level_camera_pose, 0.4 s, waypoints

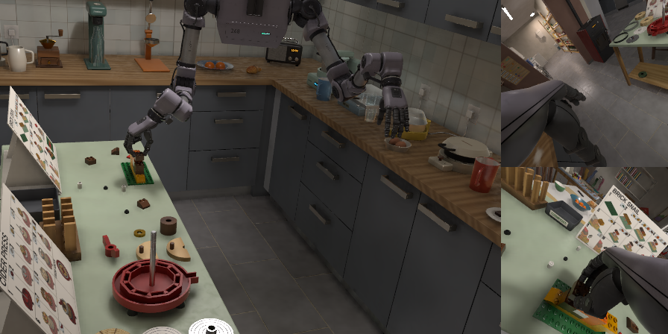R -332 780 1814, 0 100 0, -94 0 -34, 25, tips 14 26 124, 22 66 125, 5 66 124, -12 43 55, -28 40 51. L 509 551 1691, 0 100 0, -9 0 100, 96, tips 15 12 123, 26 -105 124, 5 -106 125, -16 -106 122, -40 -102 103. Base. Camera 1730, 4 40 92, 99 -10 0
R417695704500600500406500466025t500500500i500500500m500500500r500500500l500500500 L627638673500600500491500600096t500500500i500500500m500500500r500500500l500500500 B500500500

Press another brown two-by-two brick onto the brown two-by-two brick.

R417699704500600500406500465011t507540482i498480492m500482492r500499501
